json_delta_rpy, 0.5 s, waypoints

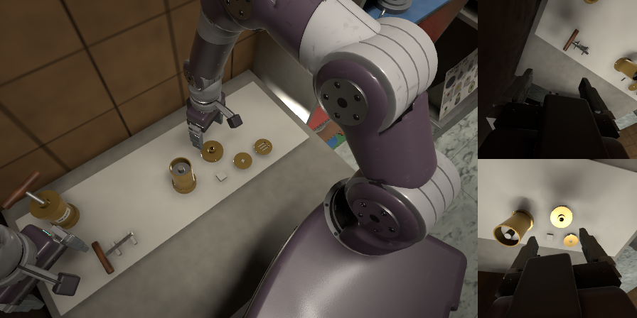R 438 -300 149, 0 0 -100, 0 -100 0, 84. L 458 131 262, 0 0 -100, 0 -100 0, 94. Base. Camera 185 44 822, 19 -42 -89, -86 -50 5

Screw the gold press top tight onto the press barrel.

{"right": {"position": {"x": -0.6, "y": -13.2, "z": -83.7}, "rotation": {"roll": -0.2, "pitch": 0.0, "yaw": 8.6}}, "left": {"position": {"x": 0.7, "y": -0.1, "z": -0.3}}}
